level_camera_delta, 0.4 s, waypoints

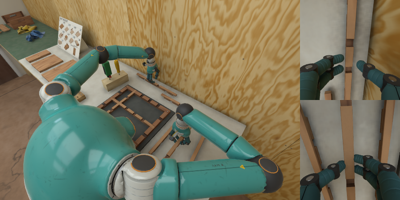R 124 726 389, 0 100 0, -76 0 65, 12, tips 0 -16 144, 12 13 146, -12 13 146. L 7 731 895, 12 99 12, 66 -17 73, 23, tips 0 21 145, 12 -19 146, -12 -20 146. Base. Camera 794, -2 73 68, 100 3 0

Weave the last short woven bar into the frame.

R406475604493499500489t500525487i500481491m500481491 L500500500500500500501t500500500i500500500m500501500
